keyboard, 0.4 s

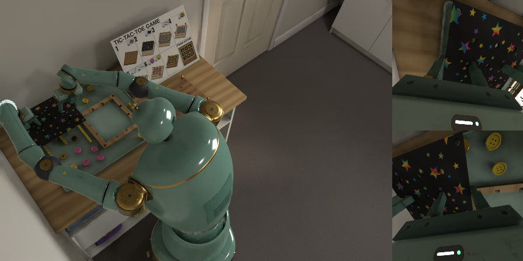R -509 1302 914, -24 97 -8, 72 23 65, 58. L -641 1302 798, 11 97 23, 75 -23 62, 57. Base. Camera 1386, 5 85 53, 100 -5 0

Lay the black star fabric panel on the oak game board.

R> x1 L> x1 B -2 -3 0.0
